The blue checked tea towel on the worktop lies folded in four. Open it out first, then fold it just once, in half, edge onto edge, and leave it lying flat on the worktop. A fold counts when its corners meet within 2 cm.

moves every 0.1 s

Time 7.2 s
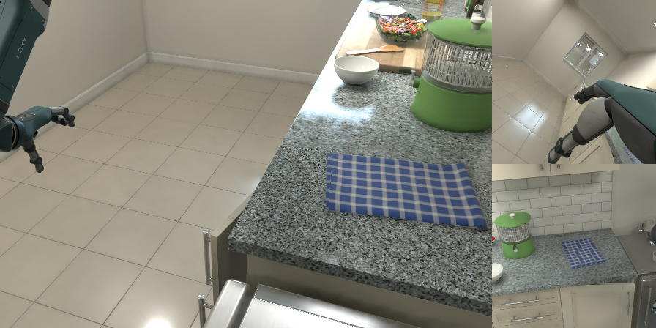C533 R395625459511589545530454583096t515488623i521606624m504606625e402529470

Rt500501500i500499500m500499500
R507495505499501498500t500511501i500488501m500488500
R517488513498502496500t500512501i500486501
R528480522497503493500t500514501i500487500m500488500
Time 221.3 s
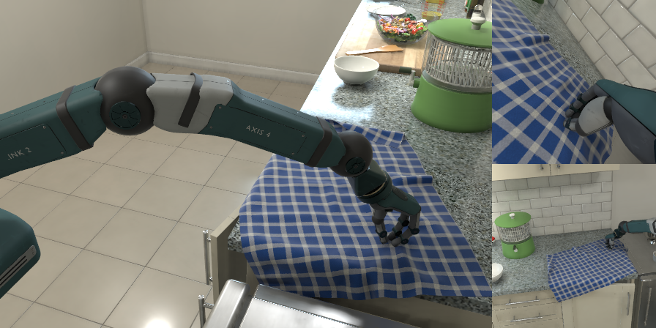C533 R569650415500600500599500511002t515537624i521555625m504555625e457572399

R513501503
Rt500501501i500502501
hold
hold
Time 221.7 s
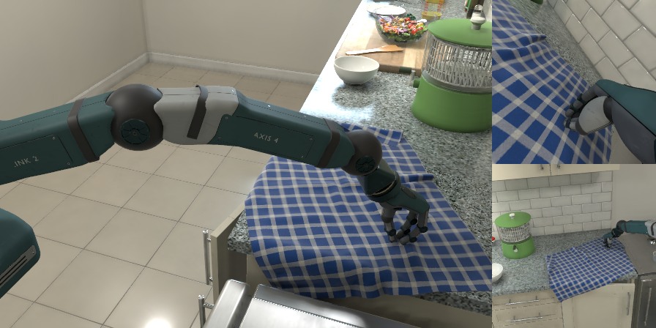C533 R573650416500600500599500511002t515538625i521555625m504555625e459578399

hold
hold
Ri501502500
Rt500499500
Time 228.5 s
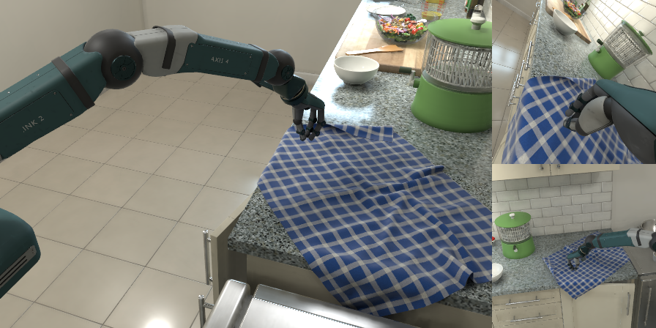C533 R536642501500600499583500556003t515538624i521556625m504555625e443568433

R498524505
R499515502
R500505501500500499500
hold
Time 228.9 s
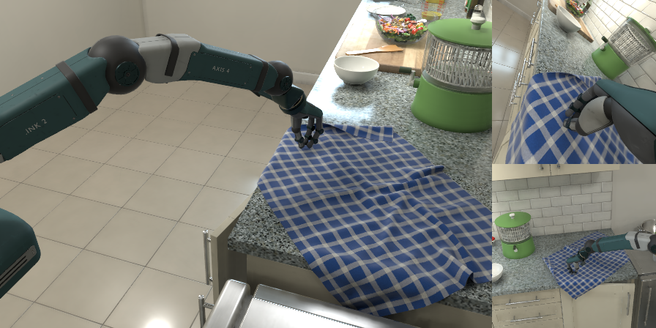C533 R536647501501600500583499556003t515538624i521556625m504555625e443571434

hold
R499503500500500500500
R499506499
R499507499
R499506500
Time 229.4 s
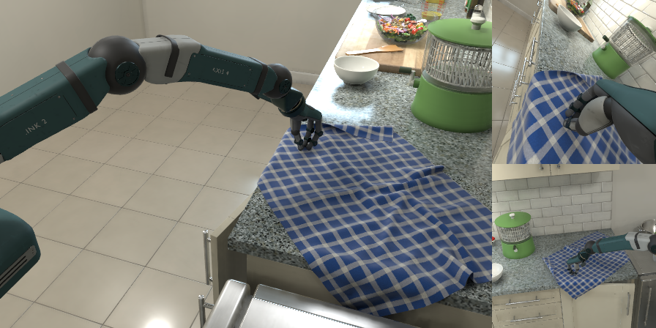C533 R536649501501600500583499556003t515538624i521556625m504555625e443571434

hold
R499503500
R500503500
Rt501500501
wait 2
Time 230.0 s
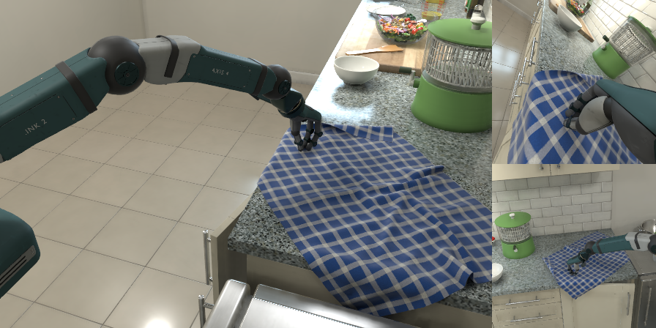C533 R535649501501600500583499556002t515538625i521556625m504555625e443571434

R494503492
R488504483500501500500
R484504478500502500500
R484504477t500496501
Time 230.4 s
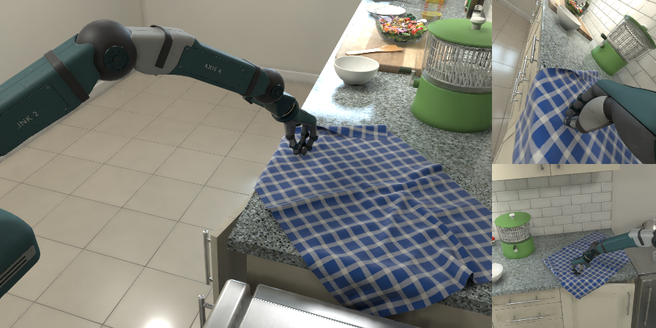C533 R531650495502600501584498555000t516541624i521556625m504555625e441564432

R486504478499502501500
R486504477t500495501
R486503477499502501500t500494501
R486503476t500494501
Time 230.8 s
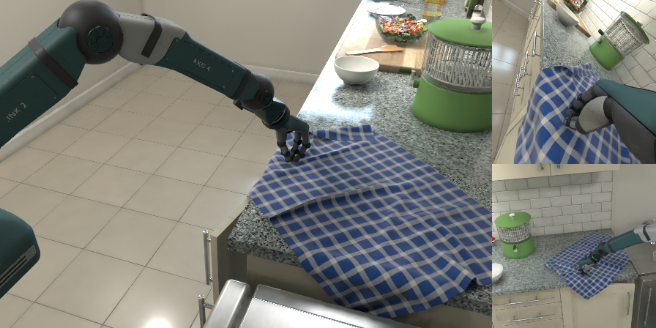C533 R525650486501600500585499553001t516539624i521556625m504555625e438555428

R486503477500502500500t500494501
R485503478500502501500
R485503480500502501500t499495501
R486503482
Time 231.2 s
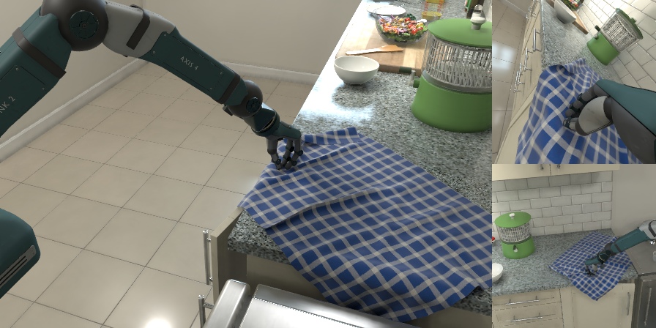C533 R520650478502600501586498551002t515538624i521556625m504555625e434548424

R491503487
hold
Rt500495502
hold
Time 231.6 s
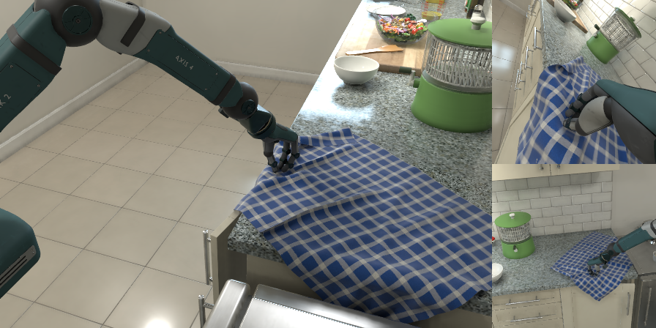C533 R518649476501600500586499551003t515537624i521555625m504555625e433546422

hold
Rt499496501
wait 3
Rt499497501
hold
hold
Rt499497500
R497504494500501500500
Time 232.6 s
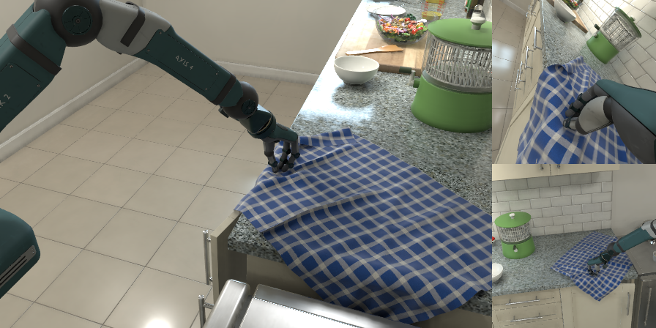C533 R518649476501600500586499550002t515538625i521555625m504555625e433546422

R493504486
R489504480500502500500t498496501
R489505477500503501500
R489504477
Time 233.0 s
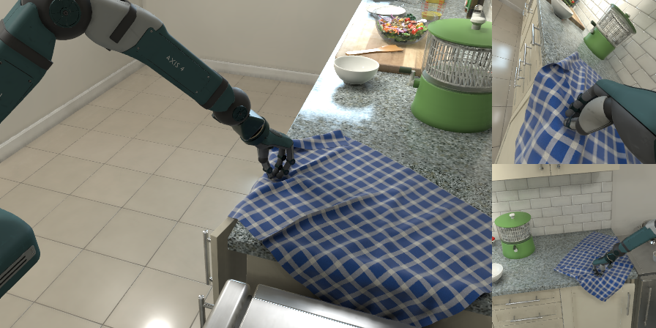C533 R514650469501600501588499547001t515539624i521555625m504555625e431543419

R489502478499502501500t499495501
R492494484
R497483492
R509476504500500500500t501500500
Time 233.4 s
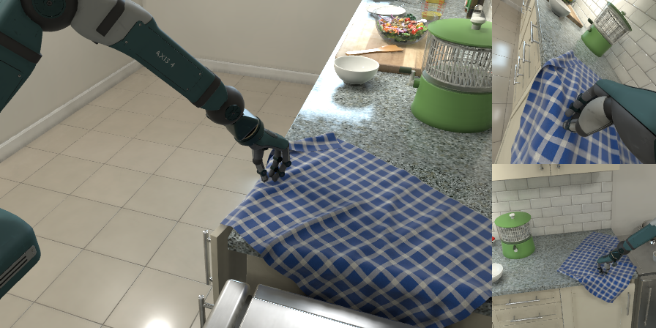C533 R512645464501600500589499546006t514535625i521555625m504555625e427538416

R525477514t501503500
R537483521
R542487524
R543489525
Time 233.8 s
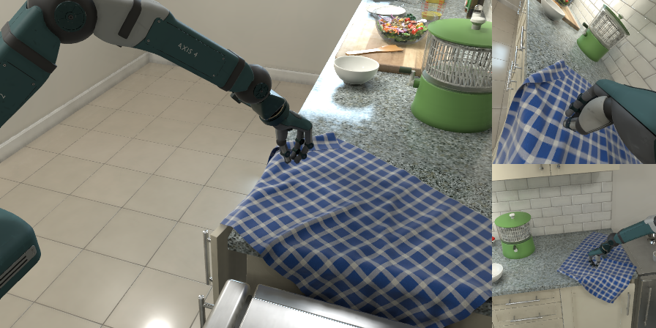C533 R527638472500600500589500546003t515538625i521555625m504555625e432544418

R544490526
R542492525
R536493521
R524494514
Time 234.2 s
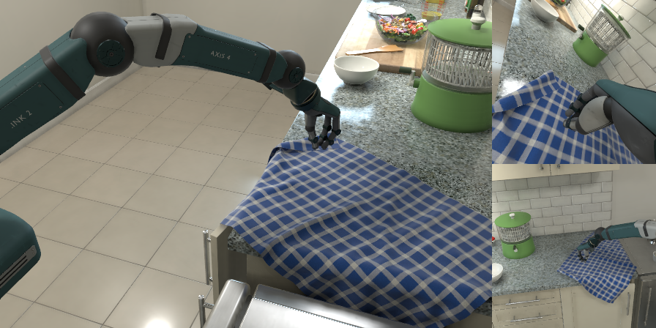C533 R543635481500600500589500546002t515538625i521555625m504555625e442559424

R511497507
hold
R500500500500500499500
hold
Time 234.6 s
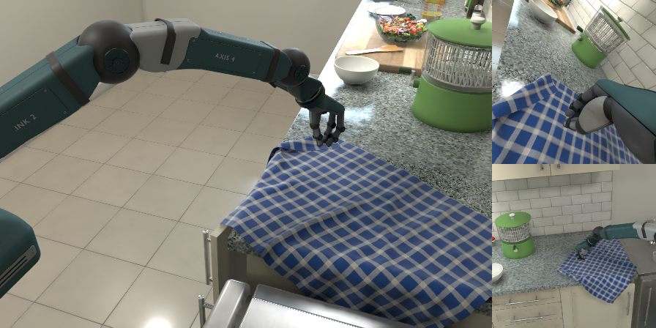C533 R544635482501600500588499547002t515538625i521555625m504555625e444562425

R504503503500499499500t500499500i500501500m500502500
R510508510501499498500
R516513517502499498500i500501500
R520515520502499497500
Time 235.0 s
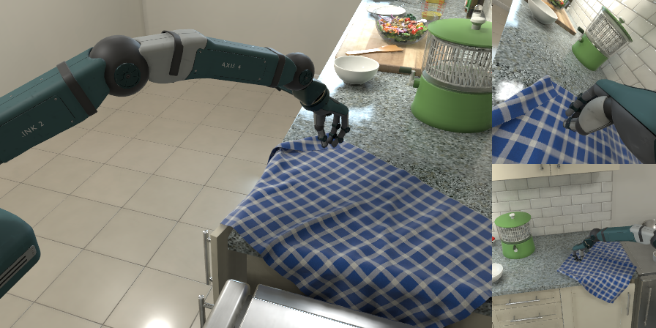C533 R549638487503600501588497548005t515537625i521556625m504557625e446569427

R519517518502499497500
R515518515
R510519510501500498500
R505519505
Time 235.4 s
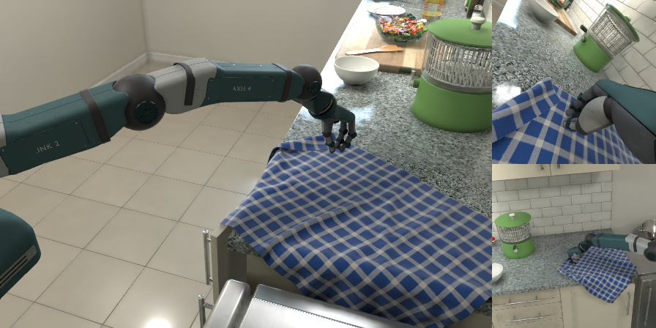C533 R554646492506600503587494548005t515537625i521557625m504557625e451587431

R502513502
R501506501
hold
R500501500500500500500
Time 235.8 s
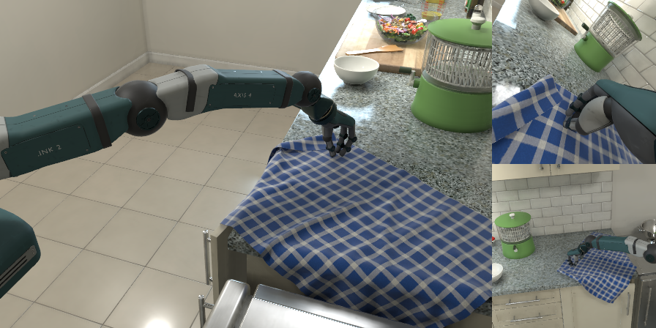C533 R555648493506600503587493548005t515537625i521557625m504557625e451590431

hold
R498500504
R495500511501498499500
R493501517501497498500
